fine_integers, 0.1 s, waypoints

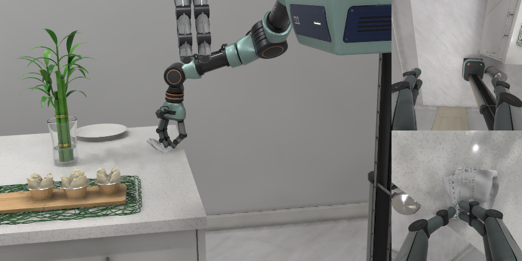R 385 -627 926, 11 -8 -99, 76 -63 14, 4, tips 0 -10 143, 12 11 145, -12 10 145. L 411 361 1343, 0 0 -100, 0 -100 0, 126, tips 0 75 145, 12 -74 147, -12 -74 147. Camera 485 1097 1415, -10 -96 -25, -99 12 -4
38465,-62741,92573,27357,12847,1090,385,0,-1016,14276,1152,1124,14523,-1151,1033,14490,41088,36133,134331,-31411,0,29,12610,0,7515,14544,1151,-7409,14653,-1152,-7409,14653

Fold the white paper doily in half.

38473,-62768,92510,27912,13104,634,0,0,-795,14269,1151,824,14453,-1151,800,14476,41115,36126,134328,-31413,-1,15,12610,0,7516,14543,1152,-7410,14652,-1151,-7410,14652
